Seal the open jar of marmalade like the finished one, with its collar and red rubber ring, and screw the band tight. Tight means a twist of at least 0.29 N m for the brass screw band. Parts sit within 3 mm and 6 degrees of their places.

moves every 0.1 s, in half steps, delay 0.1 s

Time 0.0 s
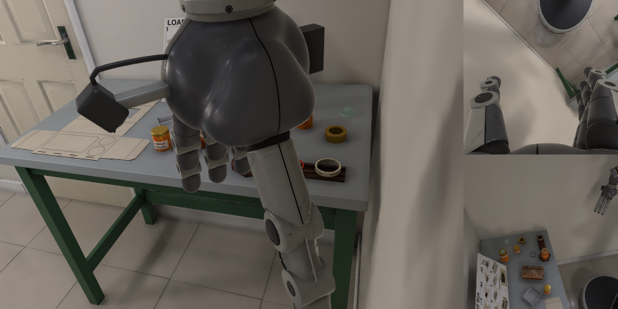C534 R498556309500600500462500592152t500408676i530590678m500590678r470590678e411442318

hold
B500500504
B500500514
B500500528
R499500503 B500500541
B500500552
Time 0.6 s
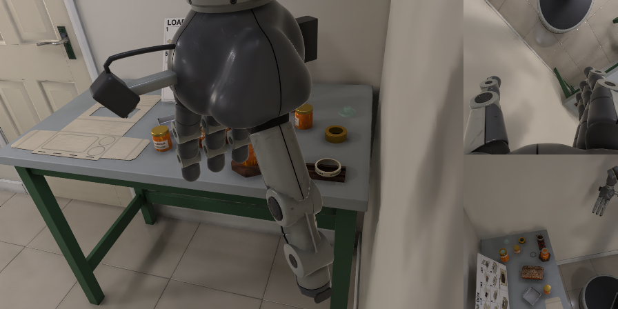C534 R499556319500600500455500589152t500408676i530590678m500590678r470590678e411442321

R499500503 B500500561
B500500568
B500500572
B500500573
B500500571
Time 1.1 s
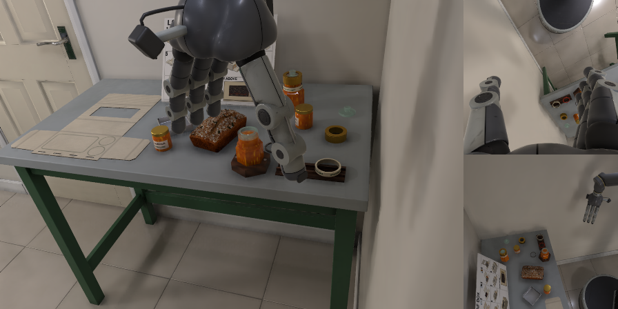C534 R494557353500600500433500574152t500408676i530590678m500590678r470590678e409442333

R500498500 B500500567
B500500561
R500500500 B500500551
B500500539
B500500526
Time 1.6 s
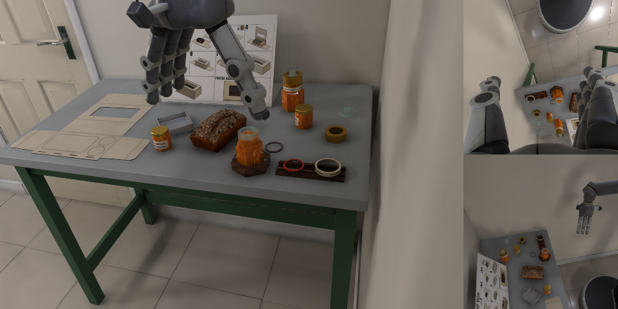C534 R483556379500600500419500559152t500408676i530590678m500590678r470590678e404442341

R502500496 B500500513
B504500503
B513500497
B524500495
B534500493
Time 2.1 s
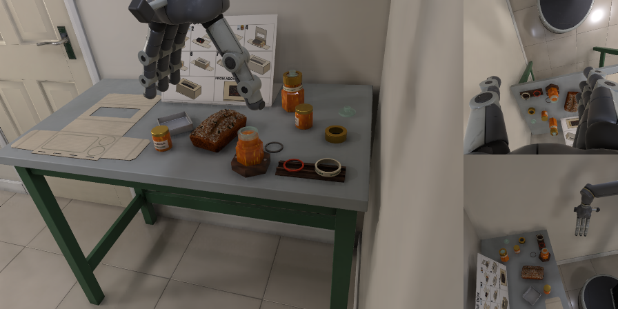C534 R486556385500600500418500557152t500408676i530590678m500590678r470590678e407442346

B544500491
B552499489
B558499488
B563499490
B565499490
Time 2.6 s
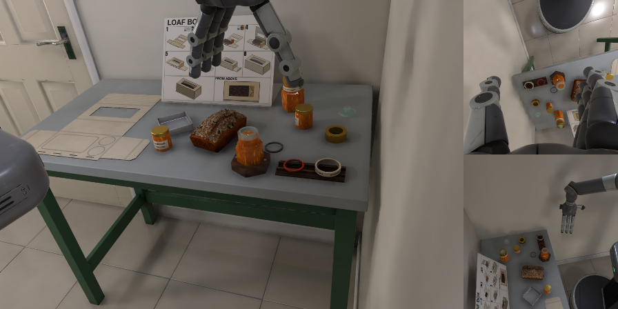C534 R505556404500600500420500560152t500408676i530590678m500590678r470590678e425442368

B565499489
B562499489
B558499490
B552500491
B544500493
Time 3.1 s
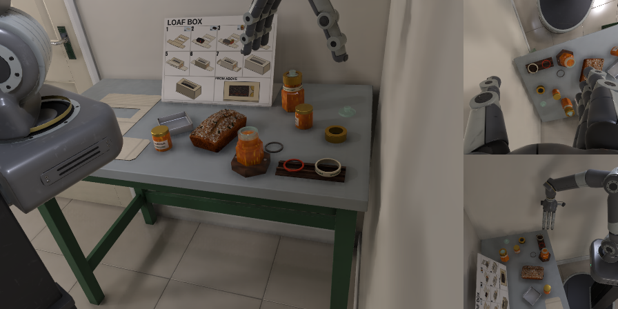C534 R528557425500600500423500564152t500408676i530590678m500590678r470590678e447442393

B535500493
B524500495
B513500497
hold
hold
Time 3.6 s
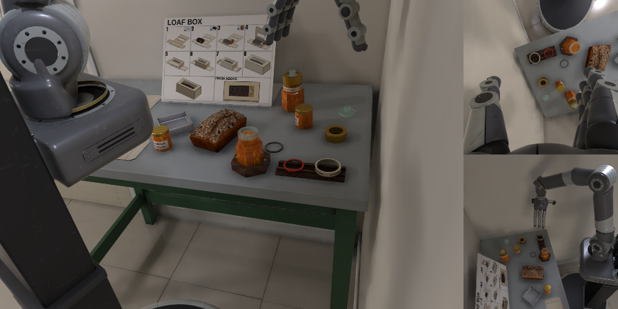C534 R536557432500600500424500565152t500408676i530590678m500590678r470590678e454442401

hold
hold
hold
R502514499500506500500t500508500i500492500m500492500r500492500
R503530498500514500500t500512500i500488500m500488500r500488500
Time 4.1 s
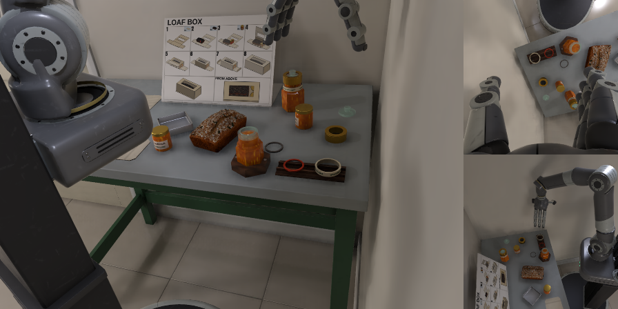C534 R536558432500600500425500566152t500410676i530588679m500588679r470588679e455442401

R511552498500522500500t500511500i500489500m500489500r500489500
R515572498500528500500t500508499i500490499m500490499r500490499
R517588497500534500500t500507499i500489499m500489499r500489499
R518598494500536500500t500507500i500489500m500489500r500489500
R516602495501534497500t500507500i500488500m500488500r500488500
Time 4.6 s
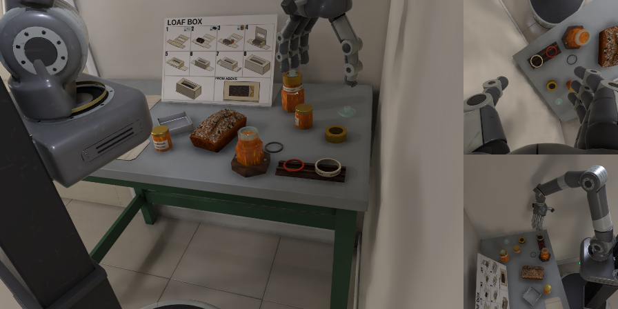C534 R540578431499600500446500584120t500425676i530568678m500568678r470568678e468448405

R513604499501532497500t500507500i500488500m500488500r500488500
R513604499502532499500t500508499i500488500m500488500r500488500
R515604498502534499500t500509499i500488500m500488500r500488500
R517602497499536498500t500509499i500495500m500495500r500495500
R514596496499538498500t500510500i500496500m500496500r500496500
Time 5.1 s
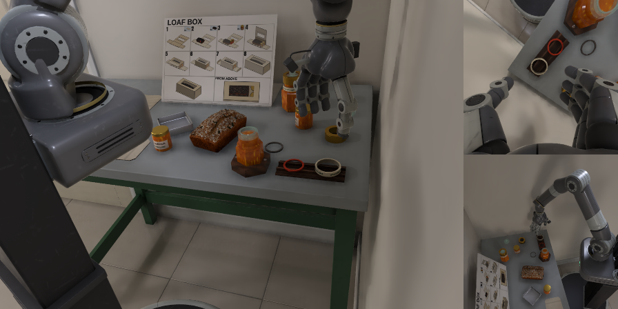C534 R544607430499600500476500597092t500436676i530551678m500551678r470551678e486461413

R509586499501538497500t500511500i500498500m500498500r500498500
R507574500501538497500t500500501i500499500m500499500r500499500
R504558500501534497500t500505500i500495500m500495500r500495500
R503542498501528497500t500503500i500499500m500499500r500499500
R502526499502520499500
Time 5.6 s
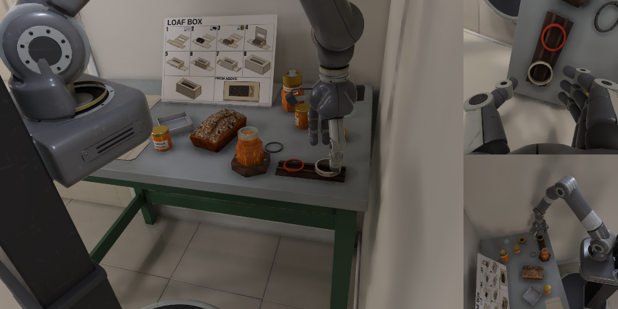C534 R546626430500600500510500600080t500444676i530548678m500548678r470548678e495472419

R500516500500512500500t500505500
R500506500500506500500t500508500i500496500m500496500r500496500
Rt500503500i500501500m500501500r500501500
Ri500501500m500501500r500501500
hold
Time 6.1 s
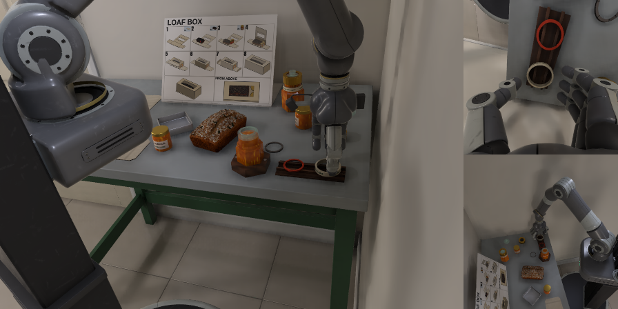C534 R546628430500600500516500599075t500450676i530548678m500548678r470548678e496474420

hold
hold
R495510499
R491520496
R494528497
R499528498
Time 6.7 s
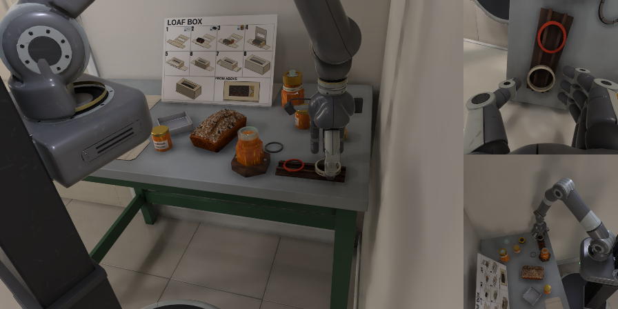C534 R545631430499600500515500599076t500449676i530549678m500549678r470549678e498476420

R502520499
R500512500
hold
hold
R500500500
hold
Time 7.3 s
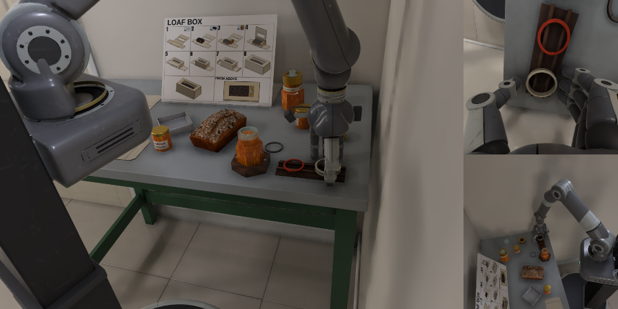C534 R545635430500600500515500599076t500449676i530549678m500549678r470549678e500478420

Rt500504500i500496500m500496500r500496500
Rt500512500i500488500m500488500r500488500
Rt500512500i500488500m500488500r500488500
Rt500512500i500488500m500488500r500488500
Rt500501500i500499500m500499500r500499500
Rt500503499i500501499m500498499r500501499
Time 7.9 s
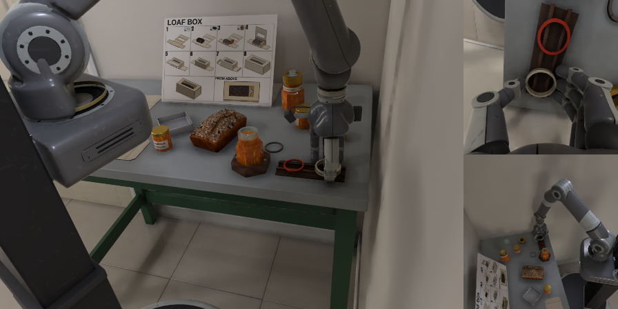C534 R545635430500600500515500599057t500459676i530535678m500539679r470535678e500478420

Rt500507498i500500499m500496499r500500499
Rt500509498i500497499m500494499r500497499
hold
Rt500508499i500496500m500490499r500496500
R499500498
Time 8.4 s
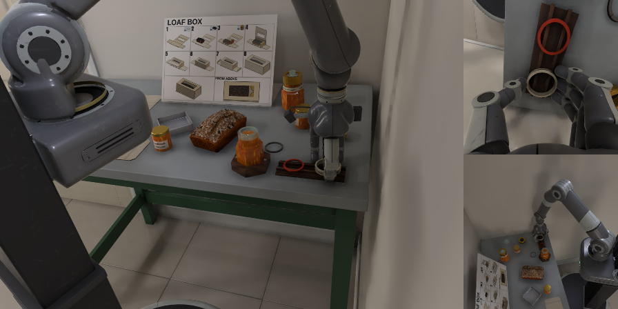C534 R545635430500600500515500599055t500462675i530534677m500541678r470534677e500478420

Rt500508499m500489498
R500496500i500498500m500488498r500498500
R500482500
R497464499
R489444504500502500500t500509498i500499500m500487498r500499500
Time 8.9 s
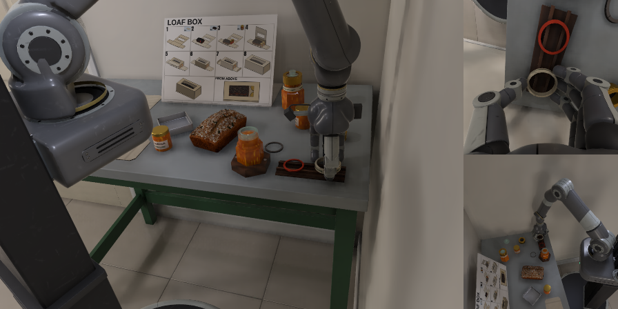C534 R545631429500600500515500599055t500462676i530531677m500541679r470531677e498475419

R476428510500504500500
R454422516e432436507
R433424521500502500500
R419434527
R412442531498502501500
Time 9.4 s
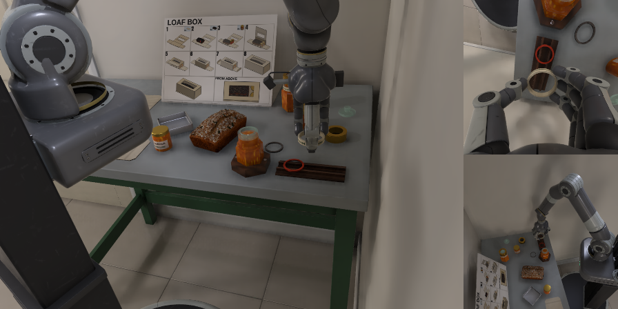C534 R531611434501600501518499598055t500463676i530530677m500541679r470530677e479458420

R407452532
R405458533499502503500
R412466529
R424470524
R439478519
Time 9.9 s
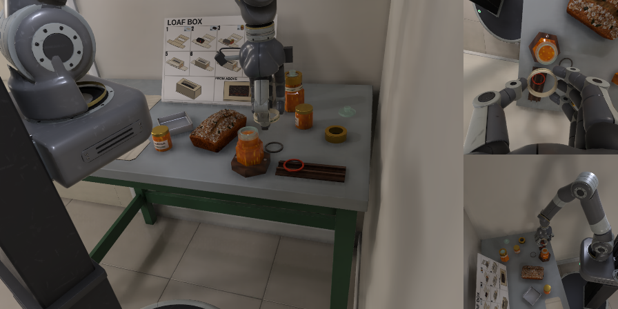C534 R507600442501600500519499598055t500463676i530530677m500541679r470530677e459447418

R454482516
R468488512
R479492508500502500500
hold
R498500501499500503500
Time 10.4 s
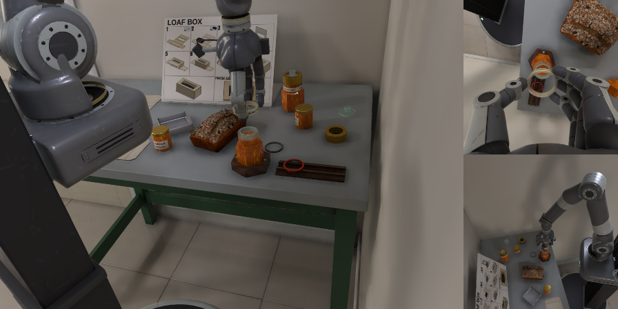C534 R498596445501600500520500598055t500463676i530530677m500541679r470530677e452444417

hold
hold
hold
R500512500
R500530500
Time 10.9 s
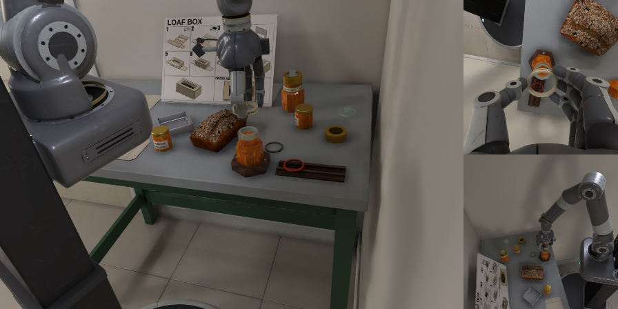C534 R498598445499600500520500598055t500463676i530530677m500541679r470530677e454445418

R501546502
R501556502
R500558500
R500554500
R500548500
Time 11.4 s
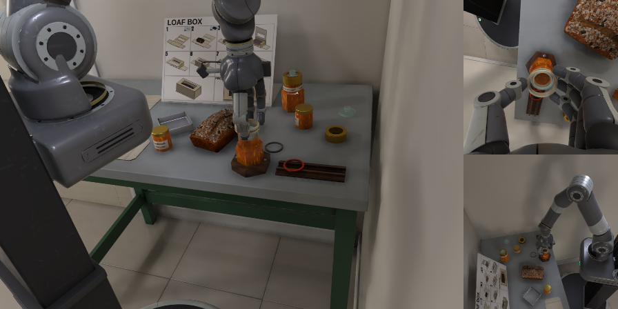C534 R499612445499600500520501598055t500463676i530530677m500541679r470530677e465452426

R498542501
R498530501
R499518498
hold
R500502500502500499500
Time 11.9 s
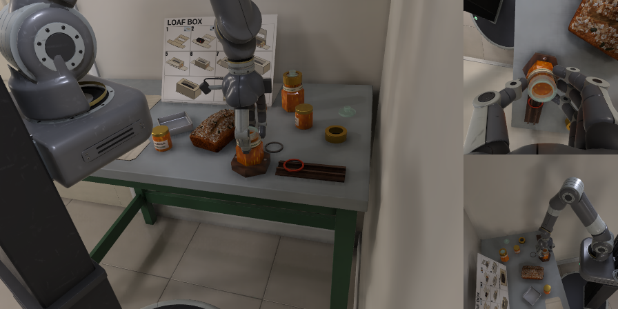C534 R498619445499600500520500598055t500463676i530530677m500541679r470530677e470457429

hold
hold
R500500500t500506499m500489498
Rt500502500m500496500
R502500499t500499500i500501500m500501500r500501500
R502498499t500498500i500503500m500502500r500502500
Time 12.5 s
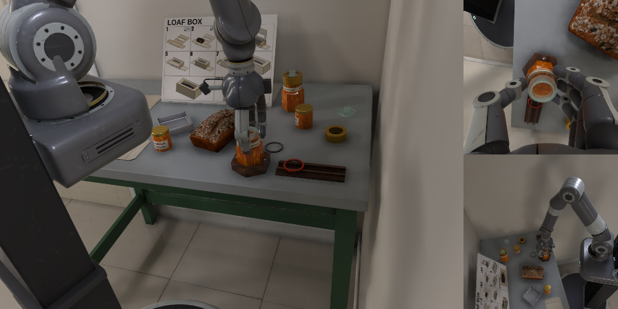C534 R499619445500600501520499598057t500462676i530530677m500542679r470530677e471457429

R500488500t500497500i500504500m500503500r500504500
R500474500500502500500t500496500i500505500m500504500r500505500
R503456498502504499500t500488500i500515501m500511500r500516501
R513448495502504499500t500496500i500507501m500502500r500508501
R539456487500506500500t500498500i500505500m500498499r500505500
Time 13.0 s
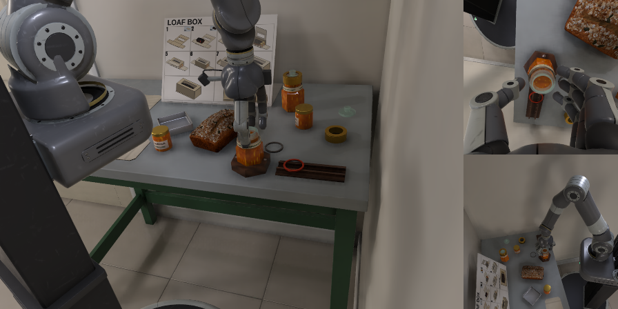C534 R500611445501600502522498598073t500454676i530542678m500550679r470543678e464451424

R567472479500506500500i500501500m500494499
R585492475500506500500r500501500
R589512473500506500500e551526500
R575538474500506500500e563538509
R557560478500508500500m500499500
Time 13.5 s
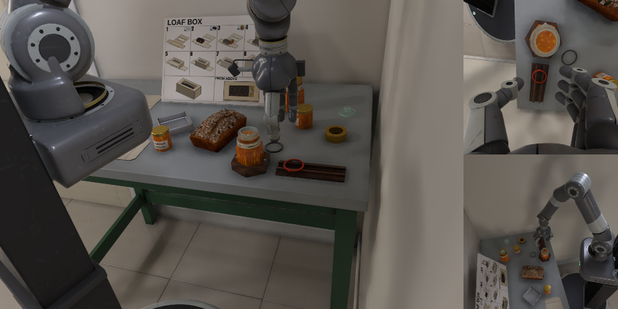C534 R520611438500600502528498596067t500454676i530543678m500544678r470543678e474456421

R536568486502506499500
R517562493502504499500
R505552497501504497500
R502544499
R500530500
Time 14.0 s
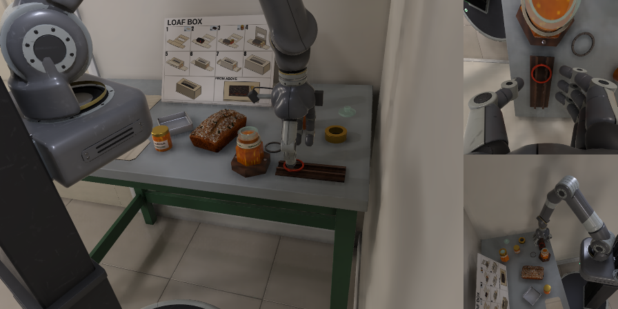C534 R526627436500600502532498595066t500454676i530543678m500544678r470543678e488467424

R500518500
R500508500502502499500
hold
R499498498
hold
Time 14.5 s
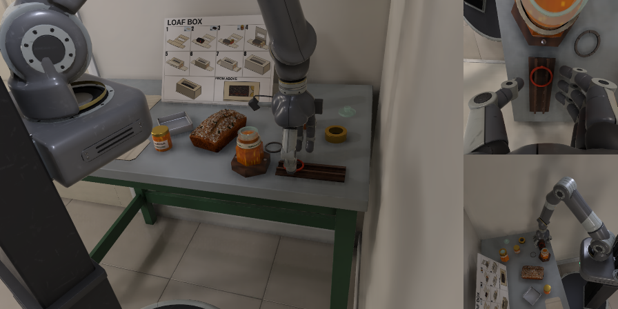C534 R526629436501600503533497594066t500454676i530543678m500544678r470543678e490468423

hold
hold
R500510500
R501520502
R499526503
R498524501
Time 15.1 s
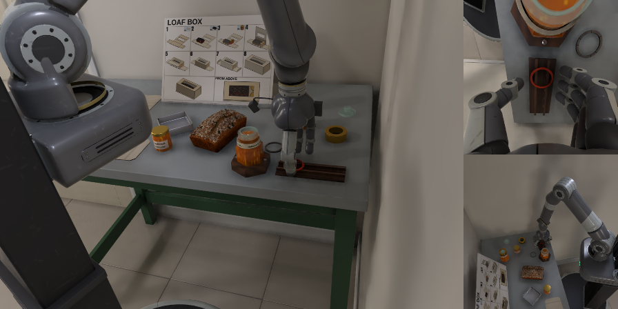C534 R526632436501600503533497594066t500454676i530543678m500544678r470543678e492471424

R500518500
R500512500
hold
hold
hold
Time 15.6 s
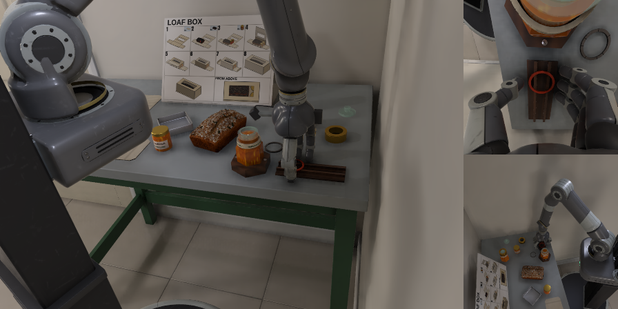C534 R526636436501600503533497594066t500454676i530543678m500544678r470543678e494473424

Rt500504500i500496500m500496500r500496500
Rt500512500i500488500m500488500r500488500
Rt500512500i500488500m500488500r500488500
Rt500504500i500499500m500498500r500499500
Rt500504499i500499500m500499500r500499500
Rt500506498i500498499m500496499r500498499
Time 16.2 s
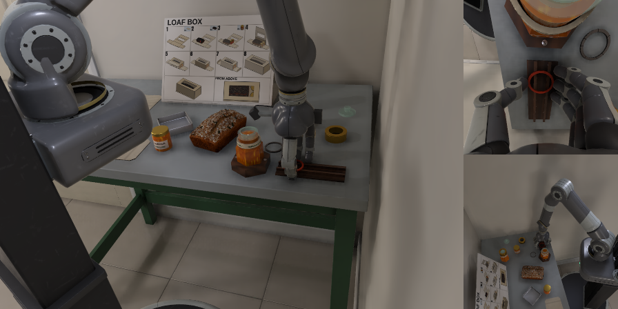C534 R526636436501600503533497594050t500463676i530534678m500536678r470535678e494473424

Rt500509498i500495499m500493499r500495499
hold
Rt500508498i500495499m500491498r500495499
Rm500489498
R499498498
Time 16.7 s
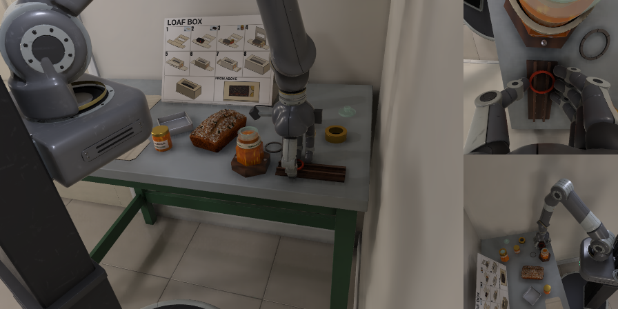C534 R526636437501600503533497594046t500467675i530532678m500536678r470532677e494473424

R498484497t500507499
R498466497
R498440501
R497420502
R486406504
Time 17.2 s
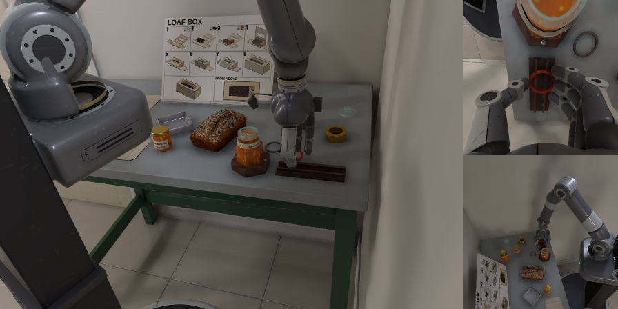C534 R525623436501600503533497594046t500467675i530528677m500536678r470528677e486464422

R472402507
R451412515
R433428521
R425456523
R425478523
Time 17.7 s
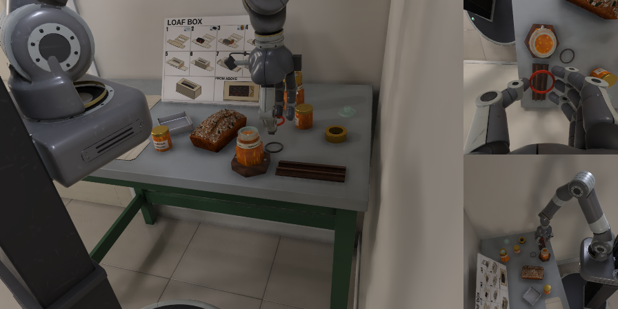C534 R511602441502600503533497594046t500467675i530528677m500536678r470528677e463449418

R436494522
R450502518
R466506513
R482504508
R490502503
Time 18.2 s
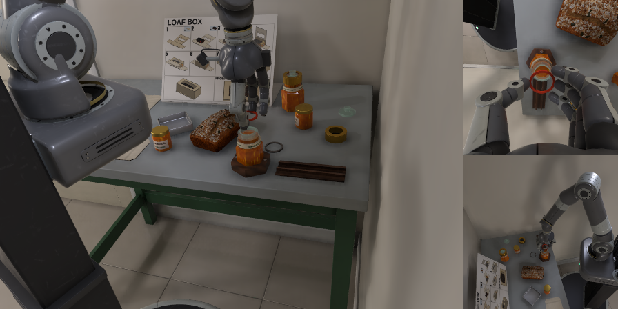C534 R499602445501600502533497594046t500467675i530528677m500536678r470528677e457446419

hold
hold
hold
hold
R500512500
R501524502
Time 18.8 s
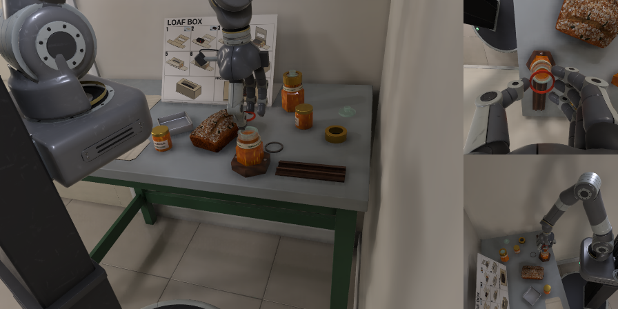C534 R498603445501600503533497594046t500467675i530528677m500536678r470528677e458447420

R504528502
R505528501
R502528499
R500524500
R499518498
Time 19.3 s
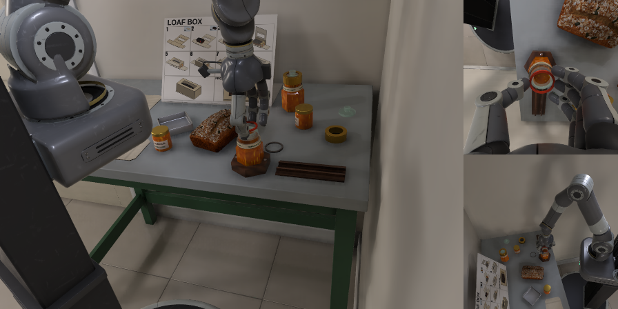C534 R499611445501600502533497594046t500467675i530528677m500536678r470528677e464451424

R499512498
hold
R500502500
Ri500498500m500488497r500499500
hold
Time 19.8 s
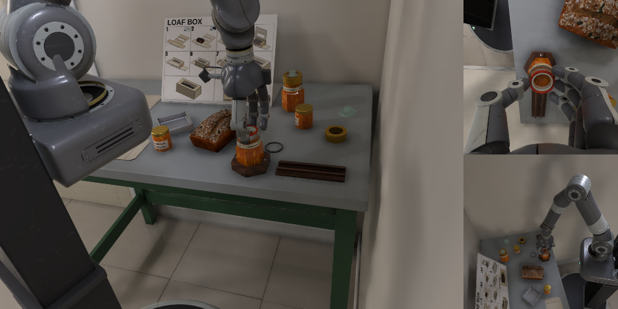C534 R499613445501600503533497594046t500467675i530528677m500536678r470528677e466452425

Rt500505499i500499500m500491498
Rt500502500i500501500m500497500
Rt500499500i500502500m500501500r500502500
Rt500498500i500503500m500502500r500503500
R500498500t500497500i500504500m500503500r500505500
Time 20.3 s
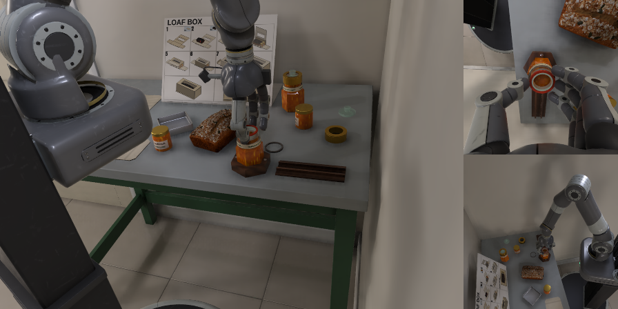C534 R499613445501600503533497594049t500466676i530529677m500538678r470529677e466452425

R501484502500496500500t500496500i500505500m500504500r500505500
R504468502500494500500t500490500i500512501m500509500r500512501e470484492
R511456507500488500500i500511501m500505500r500511501e467482487
R525452518498480501500t500493500m500501500
R553462534498478501500i500504500
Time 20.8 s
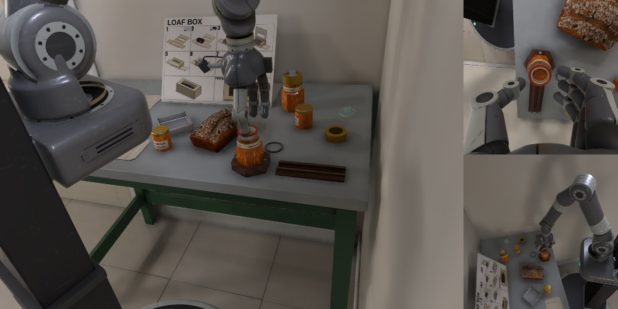C534 R502604447501600503524497597065t500456676i530541678m500545678r470541678e460448422

R574480551498478501500
R587496560500482500500r500501500
R590506563500484500500
R587514560500486500500
R583518562500488500500
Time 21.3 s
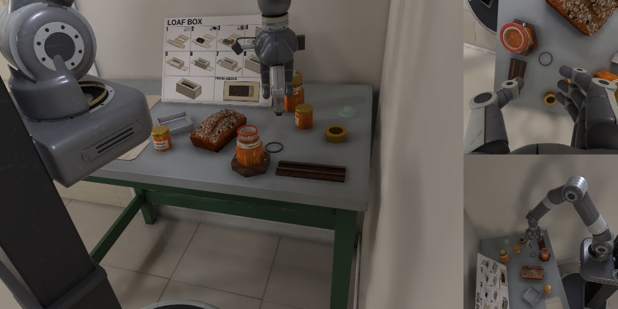C534 R524603463499600502506498600066t500455676i530543678m500544678r470543678e471457429

R583520562501488497500
R582520561501486497500
R585520561502486499500
R588522562502486499500
R586526563501486497500
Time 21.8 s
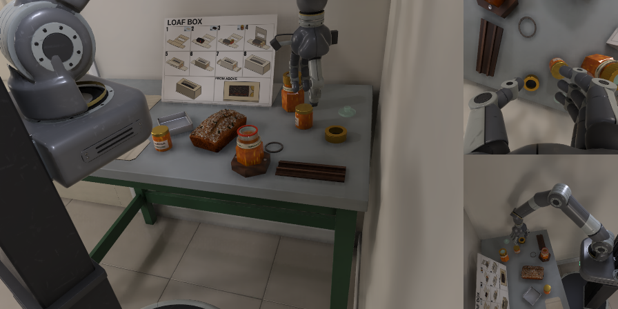C534 R548608480499600501493499600066t500455676i530543678m500544678r470543678e486474438

R584530564501488497500
R582534561502486499500
R582540556502484499500
R572544548501484497500
R557546541502484496500
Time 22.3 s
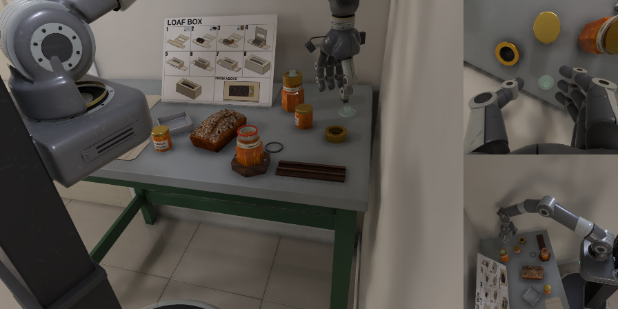C534 R570618496498600500479500598066t500455676i530543678m500544678r470543678e499502446

R538544529502486496500
R524540516502488499500
R512530509502490499500
R505520504501492497500
R501508502
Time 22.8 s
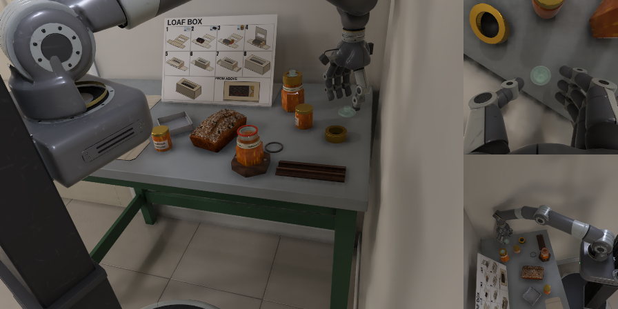C534 R576628500499600500469499595066t500455676i530543678m500544678r470543678e503518448

hold
hold
hold
R499512498
R501526497
R502534499
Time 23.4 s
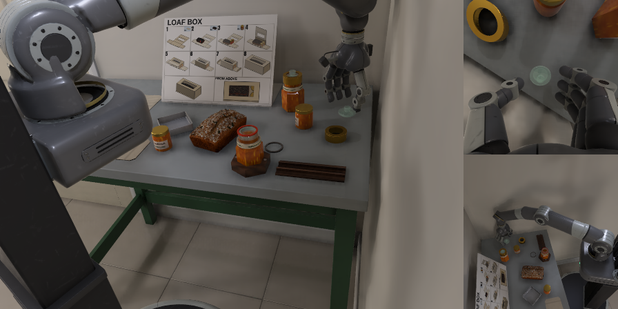C534 R576630500500600501468499595066t500455676i530543678m500544678r470543678e503520448

R500532500
R500526500
R500516500
R499508498
R499504498
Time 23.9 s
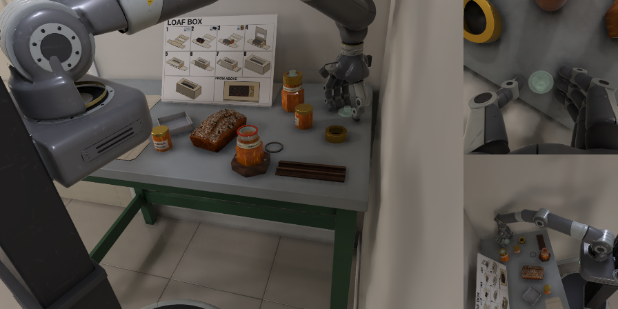C534 R576636500500600501468499595065t500455676i530543678m500543678r470543678e504524448

hold
Rt500499500
Rt500504500i500496500m500496499r500496500
Rt500512500i500488500m500488500r500488500
R500502500m500488500
R498502501t500512500i500489500m500488500r500489500
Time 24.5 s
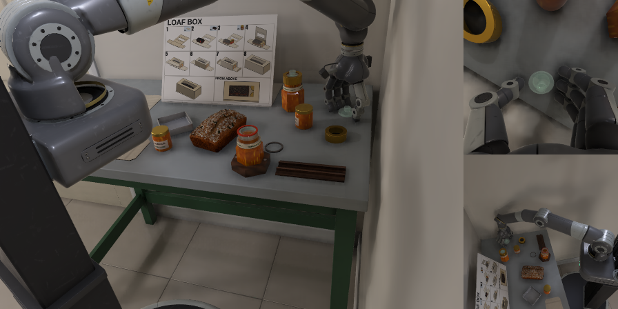C534 R576636500500600501469499595054t500460676i530536678m500537678r470536678e504524448

Rt500502500i500499500m500499500r500499500
Rt500504499i500501500m500498499r500501500
R498502501t500506498i500500499m500497499r500500499
R498488501m500496499
R497468499500504500500t500507499i500497500m500494499r500497500
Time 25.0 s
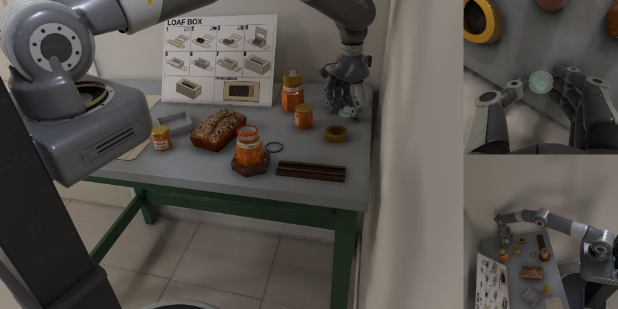C534 R576636500500600501468499595046t500465675i530531677m500535678r470530677e503523448

R492442495500508500500t500506499m500493499
R484426489500510500500i500498500m500492499
R467424475500512500500t500506499i500498500m500491498r500498500
R447430462501514502500e464384486
R430440453499514503500e455384483
